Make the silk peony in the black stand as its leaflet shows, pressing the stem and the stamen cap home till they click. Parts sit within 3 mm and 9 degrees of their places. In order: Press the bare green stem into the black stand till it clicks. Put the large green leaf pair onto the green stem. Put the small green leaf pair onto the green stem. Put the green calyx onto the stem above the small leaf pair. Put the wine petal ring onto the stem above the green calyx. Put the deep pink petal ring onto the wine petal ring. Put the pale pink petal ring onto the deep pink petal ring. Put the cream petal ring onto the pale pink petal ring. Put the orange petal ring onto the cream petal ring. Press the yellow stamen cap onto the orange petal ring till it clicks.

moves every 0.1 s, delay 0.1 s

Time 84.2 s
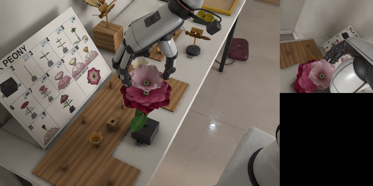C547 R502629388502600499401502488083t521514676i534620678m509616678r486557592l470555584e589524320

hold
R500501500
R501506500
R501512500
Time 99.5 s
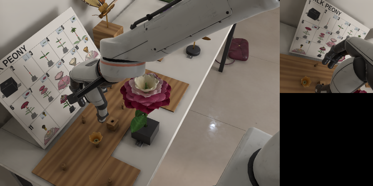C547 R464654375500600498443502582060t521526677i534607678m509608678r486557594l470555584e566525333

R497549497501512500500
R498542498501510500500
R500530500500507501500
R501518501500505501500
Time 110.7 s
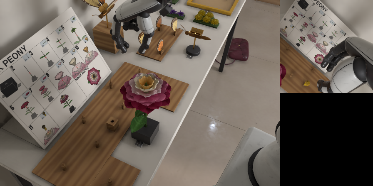C547 R492643432502600498404502527036t522538676i533595678m509596678r486557593l470555585e569528353

R500553500501489501500
R500551499501490501500l501500500
R500544499500492501500
R500532499500494501500
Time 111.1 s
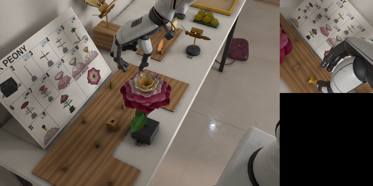C547 R492665433502600499401502511037t522537677i533595678m509596678r486557594l470555585e562535367

R500519499
R501508499500499500500
hold
hold
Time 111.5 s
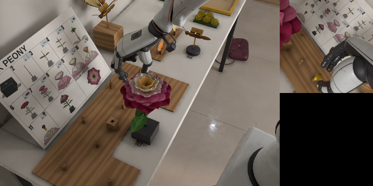C547 R492673434501600498400501507037t522537677i533595678m509596678r486557594l470555585e561538370

hold
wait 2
R500498498
hold
R501499498
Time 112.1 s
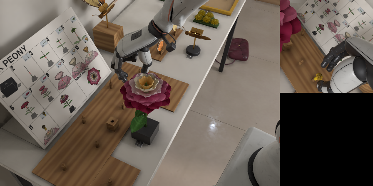C547 R492672433501600498400501507037t522537677i533595678m509596678r486557594l470555585e561537370

hold
hold
R500507500t500503500i500498500m500499500
R499514501t500504499i500499500r500500499l500500499
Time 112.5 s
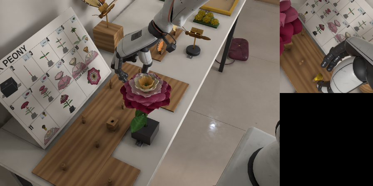C547 R492673433501600498400501507036t522538677i533595678m509595678r486557594l470555585e560538370

R499518502t500505499i500498500m500498500r500501496l500501497
R499515502t500503500i500497500m500496500r500500501l500500499
R500510501t500502500i500498500m500499500r500500501
Rt499500500i500498500m500499500l500499502
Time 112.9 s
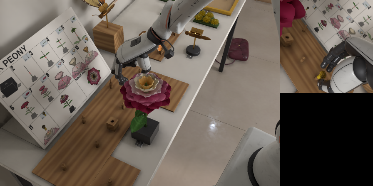C547 R491680434502600498400502507029t522542677i533592678m509592678r486557593l470556583e558541374

Rt500502500m500499500l500500501
Rt500503499i500498499m500498499r500500497l501501498
Rt500504500i500495500m500496500r500500501l501500500
Rt500503500m500496500r500500501
Rm500496501
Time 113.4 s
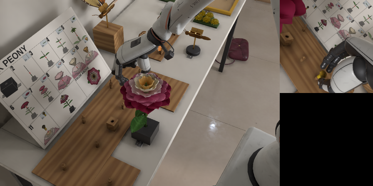C547 R491680434501600498400501507022t522546676i534588678m509589678r486557593l470555584e558541375

Rt500503500i500495500m500496500
Rt500503500i500495500m500495500
Rt499500500i500499500m500495500
Rt500499500m500495500
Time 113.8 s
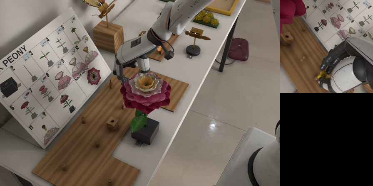C547 R491680434501600498400501507016t521547677i534584679m509584678r486557594l470555584e558541375

Rm500495500
Rt500503499i500497499m500500499
Rt500506499i500496499m500500499r500500497l500501497
R500497499r500500496
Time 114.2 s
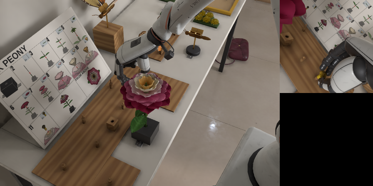C547 R491680434501600498400501507015t521546677i534584678m509581678r486557594l470555584e558541375

R501489498r500500496l501500496
R501479498r500501496l500501497
R502472498l500501497
R502468497
